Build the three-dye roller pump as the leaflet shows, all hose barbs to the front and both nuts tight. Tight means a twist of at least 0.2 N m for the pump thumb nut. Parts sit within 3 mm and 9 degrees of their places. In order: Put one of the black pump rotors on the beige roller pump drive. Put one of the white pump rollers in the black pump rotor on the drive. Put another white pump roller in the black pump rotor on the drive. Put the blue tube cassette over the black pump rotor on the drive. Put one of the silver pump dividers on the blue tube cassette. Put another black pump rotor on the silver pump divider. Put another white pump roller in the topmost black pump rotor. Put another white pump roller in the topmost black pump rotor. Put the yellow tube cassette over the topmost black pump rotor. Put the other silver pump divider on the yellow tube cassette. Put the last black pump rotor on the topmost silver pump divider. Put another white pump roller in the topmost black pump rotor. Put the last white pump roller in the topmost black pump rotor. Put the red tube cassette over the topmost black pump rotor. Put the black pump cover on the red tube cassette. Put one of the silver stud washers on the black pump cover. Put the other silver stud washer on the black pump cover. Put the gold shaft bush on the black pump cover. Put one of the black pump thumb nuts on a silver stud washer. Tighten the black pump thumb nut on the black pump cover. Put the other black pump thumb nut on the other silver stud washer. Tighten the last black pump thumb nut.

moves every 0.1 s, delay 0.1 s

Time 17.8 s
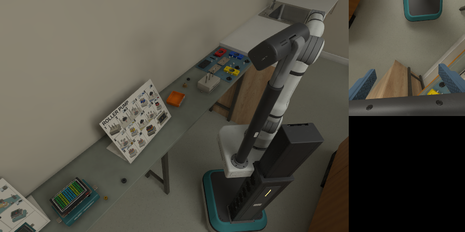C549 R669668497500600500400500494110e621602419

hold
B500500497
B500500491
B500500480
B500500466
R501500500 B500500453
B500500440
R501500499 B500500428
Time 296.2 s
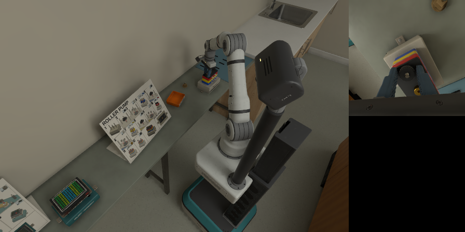C549 R559732548500600500448500585033e570627469

R501500500500440500500
R500500500500440500500
R500500500500440500500
R500499500500440499500
R500499500500441499500
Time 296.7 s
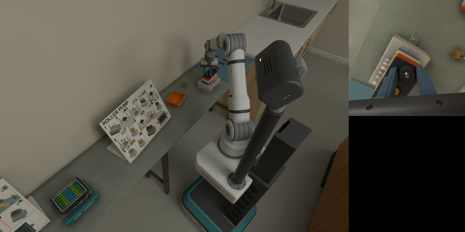C549 R559732548500600500400500496033e570626469

R499500500500441500500
R500500499499440500500
R501500500500440500500
R500500500500440500500
R500500500500440500500
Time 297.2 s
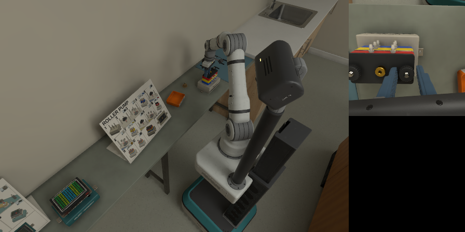C549 R559732548500600500453500412033e570626469

R500500500500440499500
R500500500500440500500
R500499500500440500500
R500499500500440500500
R500500500500440500500
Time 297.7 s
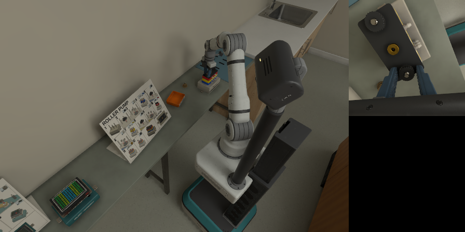C549 R559732548500600500554500416033e570626469

R500500499500440500500
R500500500500444500479
R500499500500464500500
R500500500500485500500
hold
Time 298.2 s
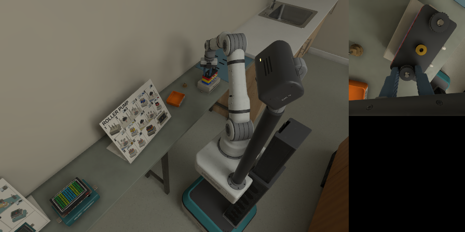C549 R559732548500600500600500493025e570626469

hold
hold
R500500500500524500500
R500500500500547500500
R500500500500559500500
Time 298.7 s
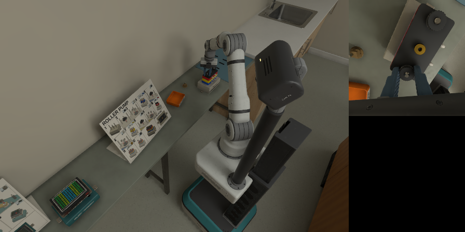C549 R559732548500600500597500475025e570626469

R500500500500560500500
R500500500500560500500
R500500500500560500500
R500500500500560500500
R500500500500561500500
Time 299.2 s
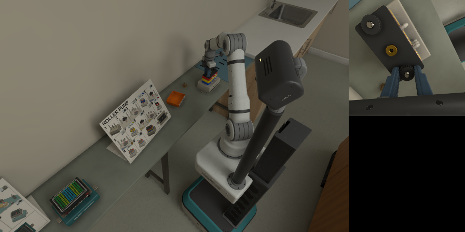C549 R559732548500600500528500404026e570627469

R500500500500561500500
R501500499500561500500
R501500499500561500500
R500500499500561500500
R500500499500560500500
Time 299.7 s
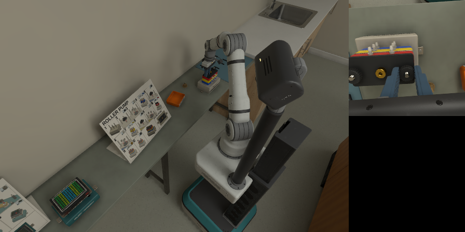C549 R559732548500600500430500428026e570626469

R500500499500561500500
R500500500500561500500
R500500500500561500500
R500500500500560500500
R500500500500560500500
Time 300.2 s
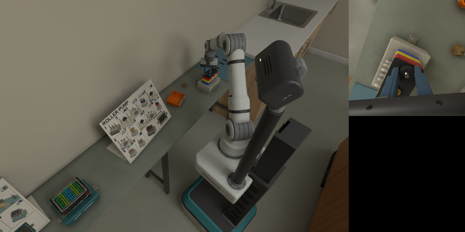C549 R559732548499600500403499525026e570627469

R500500500500561499500
R500500500501557499500
R500500499500537500500
R501500500500516500500
R501500500
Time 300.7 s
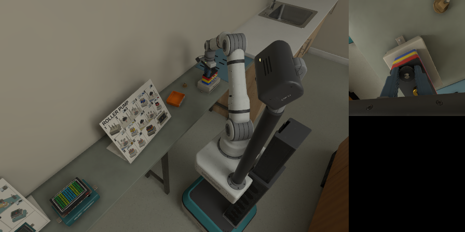C549 R559732548500600500455500589025e570626469

hold
R501500500500502500500
R501500500500513500500
R501500500500526500500
R500500500500534500500
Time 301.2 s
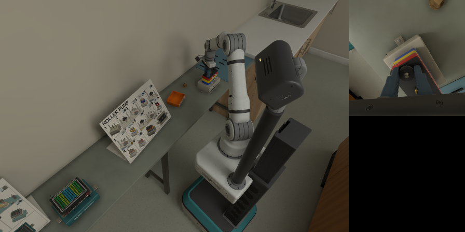C549 R559732548500600500466500594025e570627469

R500500499500537500500
R500500499500536500500
R500500499500533500500
R500500499500527500500
R500500499500522500500
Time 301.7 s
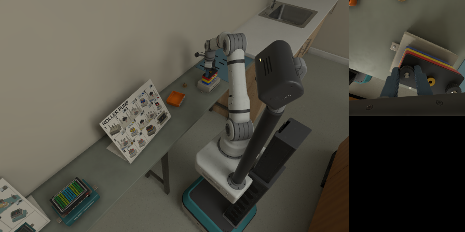C549 R559732548500600500525500597026e570627469

R501500499500516500500
R501500499500510500500
R500500499500505500500
hold
hold
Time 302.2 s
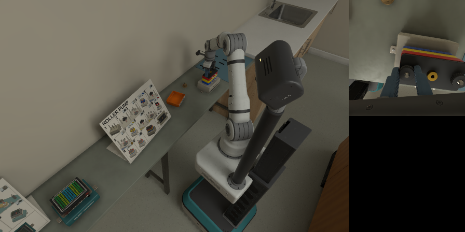C549 R559732548500600500544500590025e570626469

R500500500500501500500
R500500500500502500500
hold
hold
R500500500500508500500
R500500500500514500500
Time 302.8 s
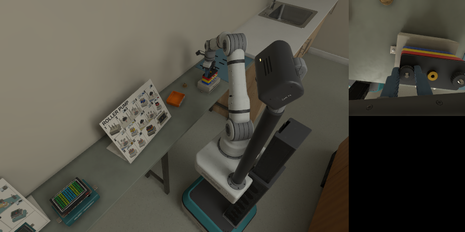C549 R559732548500600500545500589025e570627469

R500500500500515500500
R500500500500512500500
R500500499500509500500
R500500499500507500500
hold
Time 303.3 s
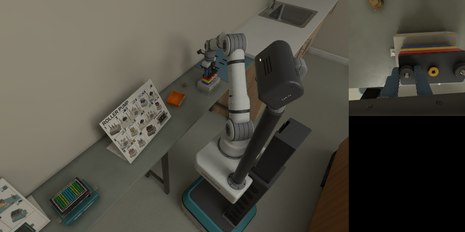C549 R559732548500600500562500578025e570627469

hold
hold
R500499500500501500514
R500499500500501500508
hold
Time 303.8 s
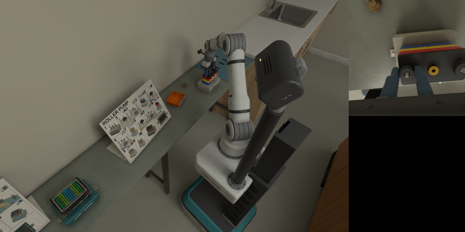C549 R559732548500600500565500576031e570627469

R500500500
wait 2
R500490499
R501479499500500500527
R502467498
R504462497
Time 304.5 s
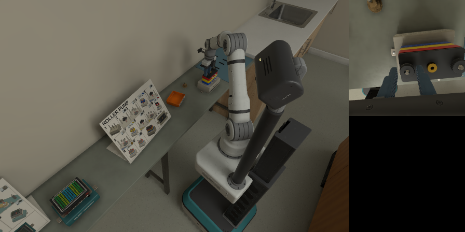C549 R559728548500600500565500576033e571625467

R506460495
R509462494
R509468493
R509475493
R508483494
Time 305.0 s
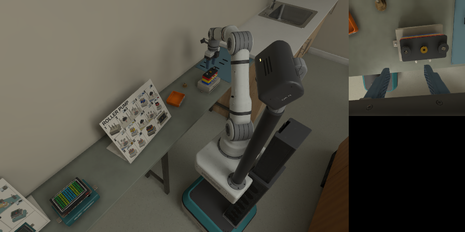C549 R563709545500600500565500576060e573619459

R506489495
R503495497
hold
hold
hold
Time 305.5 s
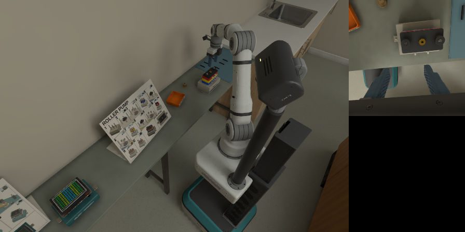C549 R565704543500600500565500576060e574617456

hold
hold
hold
hold
hold
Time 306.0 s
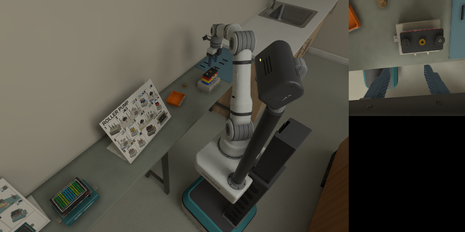C549 R565704543500600500565500576060e574617456

hold
hold
hold
hold
hold
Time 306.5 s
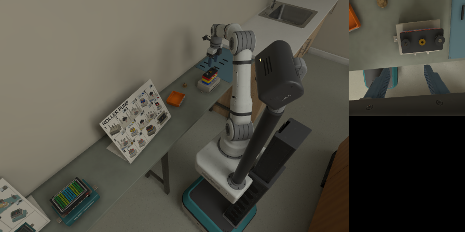C549 R565704543500600500565500576060e574617456

done
